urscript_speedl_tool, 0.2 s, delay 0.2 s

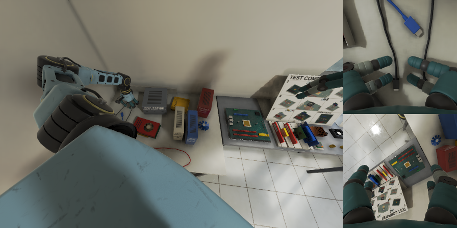R 456 263 202, 0 100 0, -77 0 64, 112, tips 19 -66 131, 19 66 131, -19 66 131, -19 -66 131. L -294 664 474, -8 99 -15, -89 0 46, 23, tips 19 20 109, 19 -19 109, -19 -21 109, -19 20 109. Base. Head 40 58. Camera 689, 0 85 53, 100 0 0

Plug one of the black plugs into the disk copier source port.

speedl(in_tool([0.000, 0.000, 0.000, 0.00, 0.00, 0.00]), a=5) # right
rq_move(0) # right
set_thumb([0.000, 0.000, 0.000]) # right
set_index([0.000, 0.000, 0.000]) # right
set_middle([0.000, 0.000, 0.000]) # right
set_ring([0.000, 0.000, 0.000]) # right
speedl(in_tool([0.000, 0.000, 0.000, 0.00, 0.00, 0.00]), a=5) # left
rq_move(203) # left
set_thumb([0.000, 0.000, 0.000]) # left
set_index([0.000, 0.000, 0.000]) # left
set_middle([0.000, 0.000, 0.000]) # left
set_ring([0.000, 0.000, 0.000]) # left
set_base([0.000, 0.000, 0.00])
set_head([0.00, 0.00])
